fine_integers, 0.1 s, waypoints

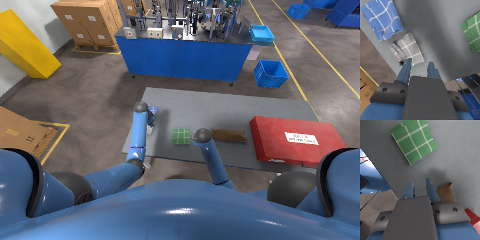R 412 -111 932, 30 1 -95, 90 -32 29, 33. L 543 220 930, 14 2 -99, -71 -69 -12, 43. Base. Head 0 58. Camera 99 0 1682, 53 0 -85, 0 -100 0
41150,-11093,93178,23866,17223,3794,3251,54260,22005,92953,-28161,11925,-1888,4312,0,0,0,-11,10128

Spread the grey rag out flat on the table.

41134,-11050,93208,23819,17206,3768,3251,54682,22145,92515,-28517,11006,-1698,4224,9,13,3,-1,10127
